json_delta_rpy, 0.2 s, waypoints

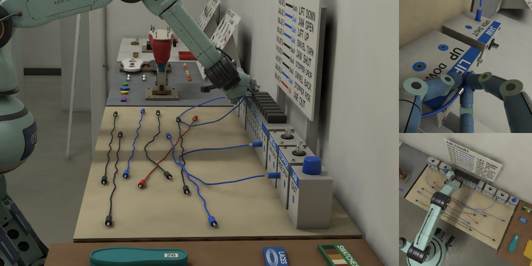R 672 267 901, 35 85 -39, 31 28 91, 10, tips 0 -13 145, 8 5 144, -13 9 146. Base. Camera 401 -1763 1344, 7 96 -28, 100 -6 2

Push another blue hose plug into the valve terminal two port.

{"arm": {"position": {"x": -1.4, "y": 0.4, "z": -5.0}, "rotation": {"roll": -0.1, "pitch": 0.1, "yaw": 0.1}, "grip": 0.00, "thumb": {"thumb_x": 0.0, "thumb_y": 3.4, "thumb_z": -1.4}, "index": {"index_x": -2.0, "index_y": -1.0, "index_z": -1.0}, "middle": {"middle_x": 3.5, "middle_y": -6.1, "middle_z": -2.9}}, "base": {"forward": -0.1, "left": 0.0, "turn_left": 0.0}}
